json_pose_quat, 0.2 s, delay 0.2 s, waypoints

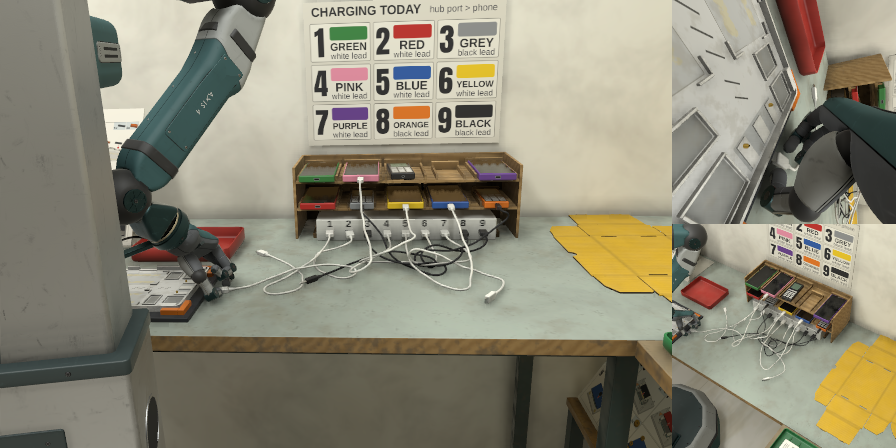R 203 -205 819, -16 -47 -87, 95 -32 0, 12, tips 17 28 106, 17 67 107, 6 43 74. Base. Camera -644 -262 1178, 95 -14 -29, -15 -99 -3
{"arm": {"position": [0.203, -0.205, 0.819], "rotation": [0.151, 0.784, 0.564, -0.210], "gripper": 0.012, "thumb": [0.017, 0.028, 0.106], "index": [0.017, 0.067, 0.107], "middle": [0.006, 0.043, 0.074]}, "base": [0.000, 0.000, 0.000]}

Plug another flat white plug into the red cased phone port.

{"arm": {"position": [0.202, -0.207, 0.819], "rotation": [0.148, 0.785, 0.564, -0.210], "gripper": 0.005, "thumb": [0.018, 0.033, 0.106], "index": [0.017, 0.063, 0.108]}, "base": [0.000, 0.000, -0.001]}
